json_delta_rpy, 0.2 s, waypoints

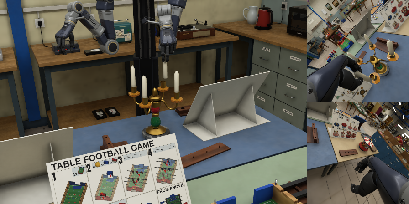R 302 -400 367, 0 0 -100, 88 -47 0, 44, tips 15 17 124, 24 76 125, 6 76 125, -10 41 66, -21 39 60. L 469 108 357, 0 0 -100, -100 -8 0, 11, tips 15 -33 124, 24 -59 125, 6 -60 125, -10 -42 56, -22 -42 51. Base. Camera 2085 65 811, -92 -1 -39, 0 100 -3

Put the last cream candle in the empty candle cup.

{"right": {"thumb": {"thumb_x": -0.6, "thumb_y": 0.3, "thumb_z": 0.3}, "index": {"index_x": 0.0, "index_y": 0.1, "index_z": 0.0}, "ring": {"ring_x": 0.0, "ring_y": 0.1, "ring_z": -0.5}, "little": {"little_x": 0.2, "little_y": 0.0, "little_z": 0.1}}, "left": {"position": {"x": 9.5, "y": -12.9, "z": -3.5}, "rotation": {"roll": 0.1, "pitch": 0.0, "yaw": 2.1}, "grip": 0.00, "thumb": {"thumb_x": 1.9, "thumb_y": -17.0, "thumb_z": -5.9}, "index": {"index_x": -2.0, "index_y": 8.9, "index_z": -3.0}, "middle": {"middle_x": -0.3, "middle_y": 8.2, "middle_z": -3.4}, "ring": {"ring_x": -0.5, "ring_y": 0.5, "ring_z": 0.7}, "little": {"little_x": 0.4, "little_y": 0.0, "little_z": -0.1}}}
